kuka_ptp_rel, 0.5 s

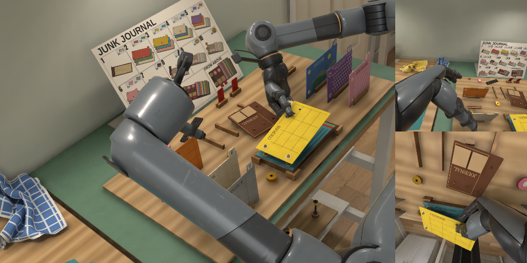R joints 55 42 -53 80 -71 98 -93, 436 -1 884, -75 63 -20, 10 -19 -98, 0, tips 17 41 123, 24 53 125, 6 52 124, -13 50 120. L joints 11 74 25 91 -82 87 -154, 503 377 1087, -2 -61 -79, -98 -12 12, 96, tips 17 13 122, 29 -106 123, 6 -107 125, -18 -107 121. Torso joints 556. Base. Camera 58 865 1581, 49 -63 -61, -84 -52 -14

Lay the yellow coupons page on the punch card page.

R: PTP_REL {A1 -0.28, A2 -0.20, A3 -0.27, A4 -0.39, A5 -0.32, A6 -0.30, A7 -0.51}
R: SET_thumb({thumb_x 0.8, thumb_y -0.8, thumb_z 1.1})
R: SET_index({index_x 0.0, index_y -1.0, index_z -0.7})
R: SET_middle({middle_x 0.0, middle_y 0.9, middle_z 0.7})
